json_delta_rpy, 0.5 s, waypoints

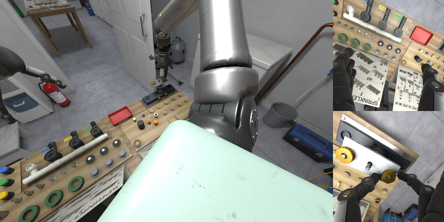R 464 -614 138, 0 0 -100, 26 -96 -1, 34, tips 0 -26 145, 23 102 129, 0 25 147, -23 103 129. L 556 -67 363, 0 0 -100, 0 -100 0, 126, tips 0 76 145, 23 -74 147, 0 -74 147, -23 -74 147. Camera 95 -66 623, 33 -52 -79, -84 -54 0

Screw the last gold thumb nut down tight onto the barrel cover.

{"right": {"position": {"x": 0.4, "y": -1.4, "z": -1.4}, "rotation": {"roll": -0.1, "pitch": 0.0, "yaw": -0.2}, "grip": 0.15, "thumb": {"thumb_x": 0.0, "thumb_y": 8.3, "thumb_z": -1.5}, "index": {"index_x": 0.0, "index_y": -1.0, "index_z": 1.1}, "middle": {"middle_x": 0.0, "middle_y": -12.5, "middle_z": -2.4}, "ring": {"ring_x": 0.0, "ring_y": -1.5, "ring_z": 1.1}}, "left": {"position": {"x": 0.2, "y": -0.5, "z": 0.0}, "rotation": {"roll": 0.1, "pitch": 0.0, "yaw": 0.0}}}
